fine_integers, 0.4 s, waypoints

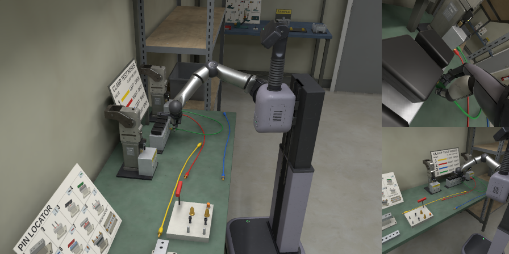R 520 -205 900, 6 -1 -100, -21 -98 0, 10, tips 12 26 105, 19 48 106, 6 49 104, -9 36 47. Base. Camera 548 1599 1893, -6 -88 -48, -100 6 1
51965,-20514,89986,31208,-3283,921,1022,1206,2579,10450,1896,4836,10551,576,4887,10435,-862,3597,4685,0,0,0

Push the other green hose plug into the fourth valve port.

52530,-20513,90020,31210,-3280,945,0,1675,4818,9625,1741,3548,10038,481,4043,10046,-859,3554,4718,2,1,0
